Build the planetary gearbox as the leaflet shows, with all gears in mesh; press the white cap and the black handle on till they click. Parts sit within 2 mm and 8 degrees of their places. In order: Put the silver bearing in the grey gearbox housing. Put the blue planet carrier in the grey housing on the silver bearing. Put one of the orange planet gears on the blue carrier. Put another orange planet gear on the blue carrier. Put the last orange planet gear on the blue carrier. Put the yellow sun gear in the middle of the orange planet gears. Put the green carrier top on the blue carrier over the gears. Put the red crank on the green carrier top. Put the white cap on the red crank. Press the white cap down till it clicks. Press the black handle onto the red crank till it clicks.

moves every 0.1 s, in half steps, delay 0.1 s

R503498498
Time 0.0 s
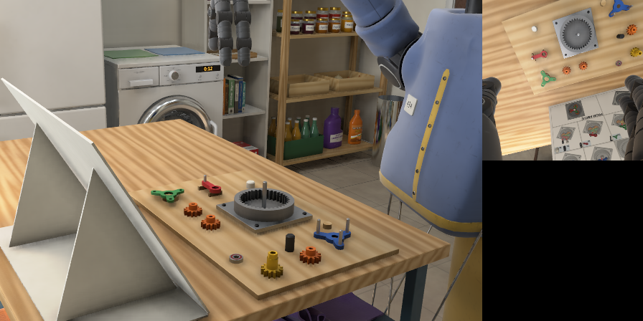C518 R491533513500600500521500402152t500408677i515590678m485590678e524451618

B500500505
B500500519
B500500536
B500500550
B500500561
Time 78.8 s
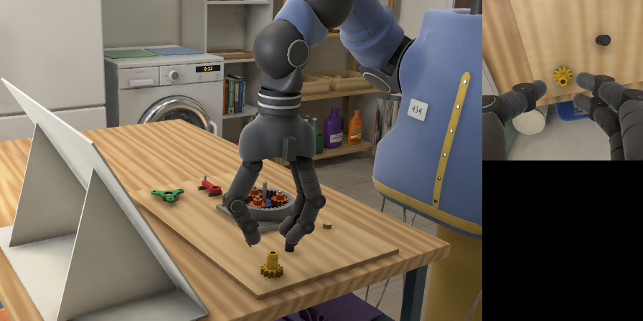C518 R511591450501600500595499532033t500469677i515525678m485525678e518470559

R500500500t500502500i500499500m500499500
R500506500t500510498i500495498m500495498
R500514500t500499502i500503501m500504501
R500522500t500500501i500501500m500501500
R500526500500502500500t500499501i500503501m500504501
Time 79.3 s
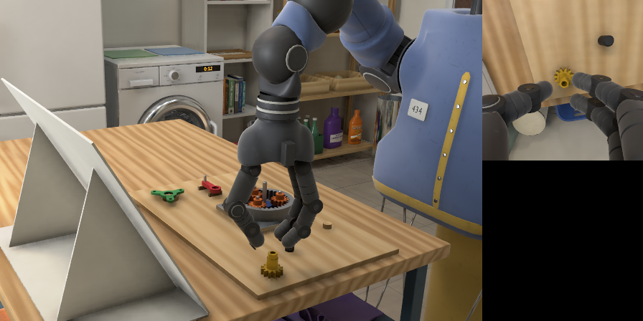C518 R511594450500600500595499532024t500475676i515521677m485521677e518471559

R502524499m500502501
R502520499t500501500
R502514499
R503512500t500503500i500497500m500496500
R503506500t500504500i500496500m500495500
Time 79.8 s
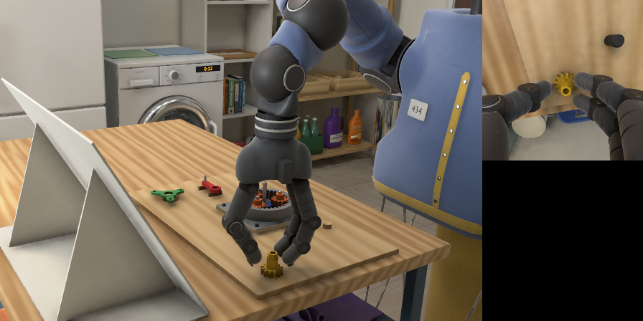C518 R510600450501600500595499531026t500475676i515523678m485524678e515475557

R503502500t500504500i500496500m500495500
Rt500504500i500496500m500495500
Rt500504500i500496500m500495500
Rt500504500i500496500m500494500
Rt500504500i500496500m500494500
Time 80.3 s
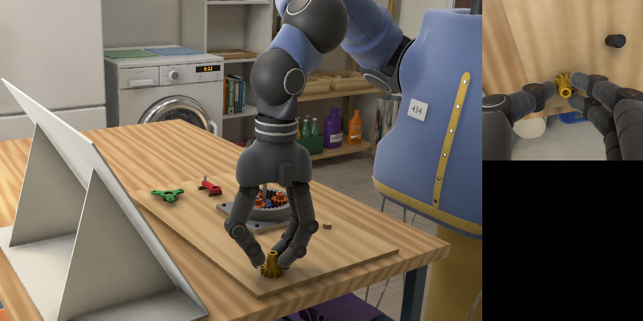C518 R510601450501600500595499531014t500481676i515517678m485517678e515476557

Rt500504500i500496500m500494499
Rt500504500i500496500m500494499
Rt500499500i500495500m500498500
Rt500501500i500499500
Rt500504499i500499499m500498499
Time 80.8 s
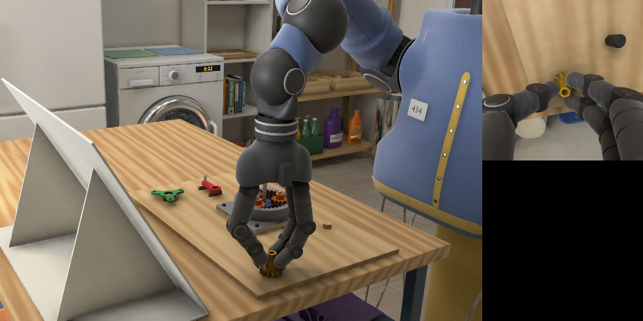C518 R510601450501600500595499531006t500483677i515512678m485511678e515476557

Rt500505498
Rm500497499
R503490500t500503499i500498500
R503476500
R502454503
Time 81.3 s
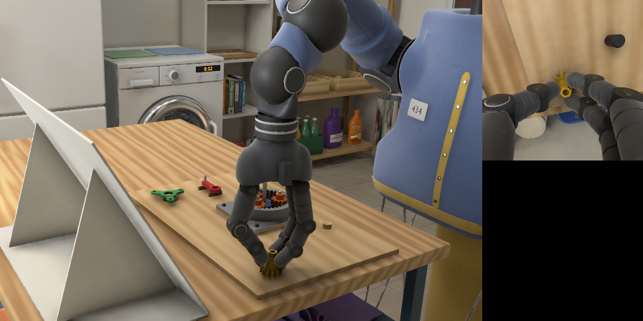C518 R510599450501600500595499531005t500485676i515513678m485511678e515475557

R503436508e519468513
R502418523500502500500e521454529
R501408543
R500416572500504500500i500498499
R498434593t500504499i500497499m500496499
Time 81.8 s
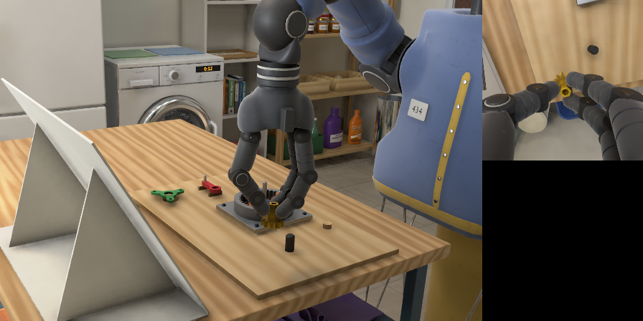C518 R510580457500600500595500530005t500485677i515513678m485511678e519465565

R498458610502504499500
R500478616503504498500e469472598
R502492616m500496498e469478601
R503498618502504499500e467484602
R505502610e469490594
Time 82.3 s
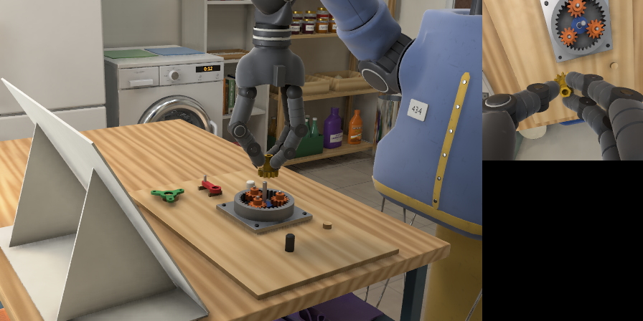C518 R510573486501600499596500527004t500485677i515513678m485511678e512454593

R503508596e474498580
R499526567503502498500e475510547
R499540540
R502538516
R503528505
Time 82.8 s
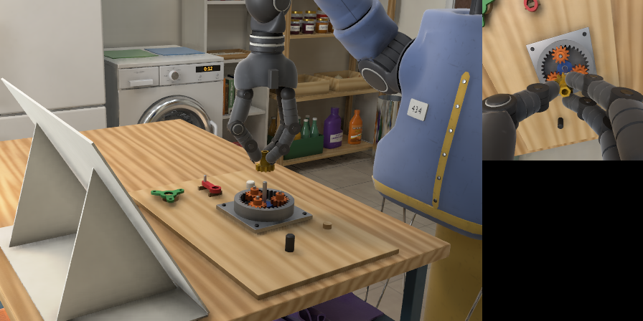C518 R510579506501600500597499525004t500485677i515513678m485510678e505454611

hold
R504502502
hold
hold
R503498498501498502500
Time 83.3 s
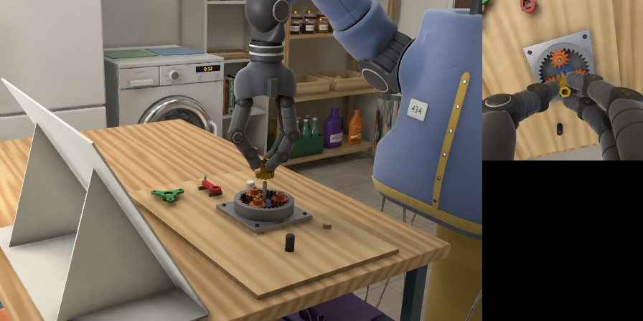C518 R510582506502600500597498525004t500485677i515513678m485510678e503456611

R505500497502490503500
R506502498502482506500
R506502498503480508500
R506502498503480508500
R503502498
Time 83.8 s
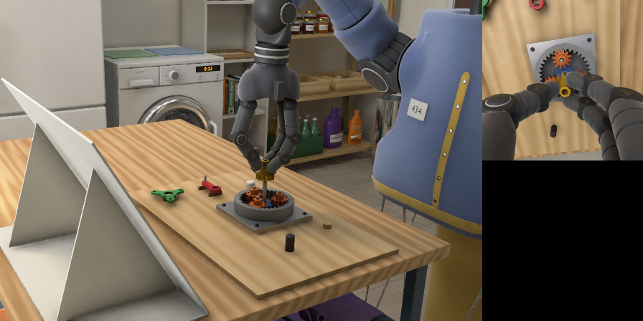C518 R510583506497600502592502538004t500485677i515513678m485510678e507454607

R502504499501496502500
hold
R503502500
R504500499
R504500499
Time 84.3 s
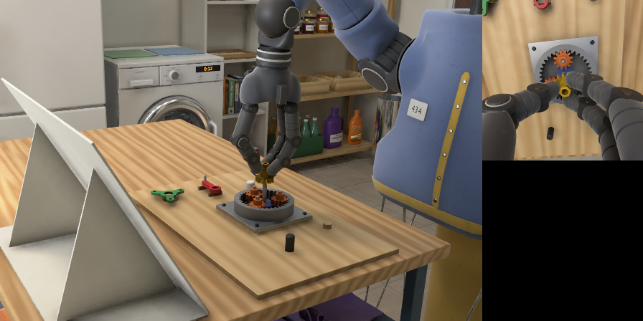C518 R510584506496600503592503540004t500485677i515513678m485510678e507454606

R502502499
R502502499
R502504499
R504508499i500497499m500498499
R504510499
